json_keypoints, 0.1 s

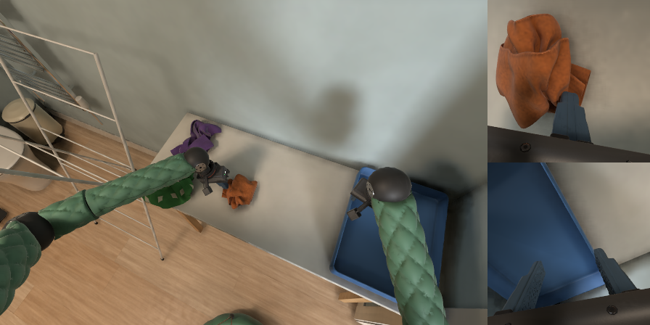R 739 -210 185, 16 -5 -99, 28 96 0, 66. L 676 270 28, 10 -33 -94, -27 90 -34, 0. Base. Camera 368 -44 953, 41 27 -87, 43 -90 -8
{"right": {"points": [718.9, -204.6, 303.7, 726.6, -251.4, 185.4, 750.8, -169.2, 185.5]}, "left": {"points": [663.8, 308.6, 141.2, 673.0, 278.6, 25.0, 678.4, 260.6, 31.8]}, "base": [0.0, 0.0, 0.000]}

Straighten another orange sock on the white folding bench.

{"right": {"points": [718.7, -204.3, 303.9, 726.3, -251.1, 185.7, 750.5, -168.9, 185.7]}, "left": {"points": [664.2, 306.9, 136.6, 673.2, 277.0, 20.3, 678.9, 258.6, 27.3]}, "base": [-0.1, 0.0, 0.000]}
